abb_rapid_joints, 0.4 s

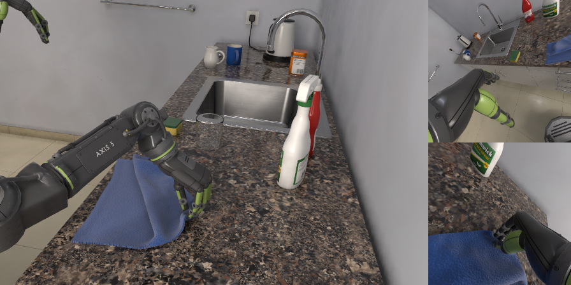R joints 50 58 -43 91 37 -84 61, 552 -448 20, 0 0 -100, 76 -65 0, 2, tips 15 34 126, 21 53 126, 4 49 127, -13 47 122, -28 49 110. L joints 127 31 -81 123 95 -98 92, 350 58 286, 0 0 -100, -100 0 0, 96, tips 15 12 123, 21 -106 124, 4 -106 125, -13 -107 122, -28 -104 102. Torso joints 421. Camera 189 -991 504, 54 71 -45, 81 -58 6
T_ROB_R: MoveAbsJ [50.1,57.9,-42.7,90.7,37.1,-83.9,61.4], vmax, fine, tool0;
T_ROB_R: g_MoveTo 2.1;
T_ROB_R: Set_thumb [14.8,33.9,125.7];
T_ROB_R: Set_index [21.1,52.7,126.2];
T_ROB_R: Set_middle [3.7,49.4,126.7];
T_ROB_R: Set_ring [-12.7,47.0,121.7];
T_ROB_R: Set_little [-28.0,49.1,109.6];
T_ROB_L: MoveAbsJ [127.3,30.9,-80.5,122.9,95.3,-97.9,92.4], vmax, fine, tool0;
T_ROB_L: g_MoveTo 96.0;
T_ROB_L: Set_thumb [15.0,12.0,123.1];
T_ROB_L: Set_index [21.1,-105.6,124.2];
T_ROB_L: Set_middle [4.0,-106.2,125.3];
T_ROB_L: Set_ring [-12.6,-106.9,121.5];
T_ROB_L: Set_little [-28.2,-104.4,102.2];
Set_torso [421.1];

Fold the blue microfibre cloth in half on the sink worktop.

T_ROB_R: MoveAbsJ [51.1,62.4,-40.2,94.7,44.6,-82.1,51.4], vmax, fine, tool0;
T_ROB_R: g_MoveTo 0.0;
T_ROB_R: Set_thumb [20.9,80.9,100.6];
T_ROB_R: Set_index [19.1,28.7,114.2];
T_ROB_R: Set_middle [4.8,36.2,118.6];
T_ROB_R: Set_ring [-12.7,46.9,121.7];
T_ROB_R: Set_little [-28.0,49.0,109.5];
T_ROB_L: MoveAbsJ [127.3,30.9,-80.5,123.0,95.4,-98.0,92.5], vmax, fine, tool0;
